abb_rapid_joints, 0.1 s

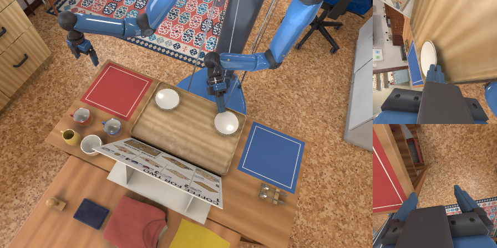R joints 49 28 83 0 -112 -49, 420 -601 28, 0 0 -100, 0 -100 0, 94. L joints -53 -8 114 -58 -103 -11, 398 98 32, 61 55 -56, -42 -38 -83, 4. Torso joints 555. Base. Camera 937 87 926, -41 -11 -91, -40 91 7
T_ROB_R: MoveAbsJ [48.6,28.5,83.3,0.0,-111.8,-48.6], vmax, fine, tool0;
T_ROB_R: g_MoveTo 94.0;
T_ROB_L: MoveAbsJ [-52.9,-8.1,114.4,-57.5,-103.0,-10.9], vmax, fine, tool0;
T_ROB_L: g_MoveTo 3.5;
Set_torso [555.0];
Set_base [0.0,0.0,0.0];

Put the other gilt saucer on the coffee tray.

T_ROB_L: MoveAbsJ [-52.5,-8.1,113.9,-57.0,-102.6,-10.6], vmax, fine, tool0;
T_ROB_L: g_MoveTo 0.0;
